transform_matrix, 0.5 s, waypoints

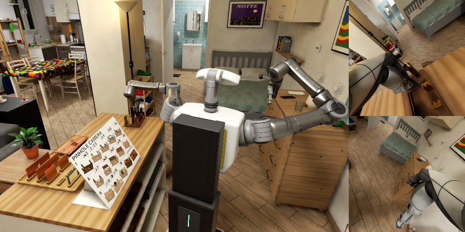R 546 -238 327, 0 0 -100, 100 0 0, 104, tips 9 -10 133, 25 112 135, 7 113 135, -11 113 131. L 474 743 85, 5 3 -100, -93 -35 -6, 0, tips 17 -41 134, 18 -58 136, 7 -49 68, -11 -47 60. Base. Camera -877 -262 808, 81 40 -42, 44 -90 0
right matrix: 0.000 1.000 -0.002 0.546 1.000 0.000 -0.001 -0.238 -0.001 -0.002 -1.000 0.327; gripper: 0.104; thumb: 0.009 -0.010 0.133; index: 0.025 0.112 0.135; middle: 0.007 0.113 0.135; ring: -0.011 0.113 0.131
left matrix: 0.356 -0.933 0.055 0.474 -0.935 -0.355 0.027 0.743 -0.005 -0.060 -0.998 0.085; gripper: 0.000; thumb: 0.017 -0.041 0.134; index: 0.018 -0.058 0.136; middle: 0.007 -0.049 0.068; ring: -0.011 -0.047 0.060
base: 0.000 0.000 0.000

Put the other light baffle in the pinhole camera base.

right matrix: 0.000 1.000 -0.001 0.546 1.000 0.000 0.000 -0.238 0.000 -0.001 -1.000 0.327
left matrix: 0.356 -0.933 0.054 0.474 -0.935 -0.355 0.026 0.743 -0.005 -0.060 -0.998 0.085; gripper: 0.005; thumb: 0.016 -0.035 0.134; index: 0.017 -0.065 0.135; middle: 0.007 -0.048 0.072; ring: -0.011 -0.044 0.065
